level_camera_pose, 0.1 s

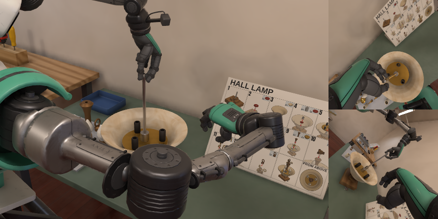R 138 512 826, -10 81 57, -62 -50 60, 28, tips 15 25 124, 24 68 125, 6 69 125, -10 40 66, -21 39 60. L -56 433 1016, -27 91 -33, -57 -42 -70, 13, tips 15 -33 124, 24 -61 126, 6 -61 125, -10 -40 66, -22 -39 59. Base. Camera 1504, 1 47 88, 100 -1 0
R535628457490581557438450560028t500500500i500500500m500500500r500500500l500500500 L486608504473591467443458430013t500500500i500500500m500500500r500500500l500500500 B500500500

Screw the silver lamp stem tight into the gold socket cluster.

R535628456490581557438450560028 L486608504492591458482458411014t499501501m500499499l500500499
